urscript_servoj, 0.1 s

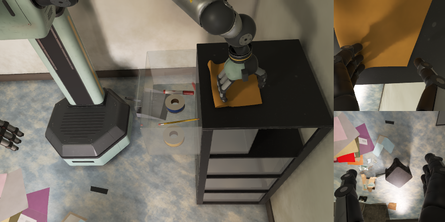R joints 121 -8 -116 71 -71 38 78, 554 78 938, 0 0 -100, 0 100 0, 126, tips 0 -75 145, 23 74 147, 0 74 147, -23 74 147. L joints -32 122 -14 54 -61 39 -10, 377 824 924, -3 19 -98, -10 98 19, 100, tips 0 59 145, 23 -58 146, 0 -59 147, -23 -58 146. Torso joints 609. Camera 897 646 1560, -57 -7 -82, -2 100 -8
servoj([2.1050, -0.1429, -2.0276, 1.2332, -1.2409, 0.6709, 1.3656]) # right
rq_move(0) # right
set_thumb([0.000, -0.075, 0.145]) # right
set_index([0.023, 0.074, 0.147]) # right
set_middle([0.000, 0.074, 0.147]) # right
set_ring([-0.023, 0.074, 0.147]) # right
servoj([-0.5523, 2.1366, -0.2373, 0.9475, -1.0668, 0.6839, -0.1731]) # left
rq_move(52) # left
set_thumb([0.000, 0.059, 0.145]) # left
set_index([0.023, -0.058, 0.146]) # left
set_middle([0.000, -0.059, 0.147]) # left
set_ring([-0.023, -0.058, 0.146]) # left
set_torso([0.609])

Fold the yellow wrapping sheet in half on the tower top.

servoj([-0.5523, 2.1281, -0.2331, 0.9553, -1.0603, 0.6720, -0.1677]) # left
rq_move(53) # left
set_middle([0.000, -0.058, 0.147]) # left
set_ring([-0.023, -0.057, 0.147]) # left
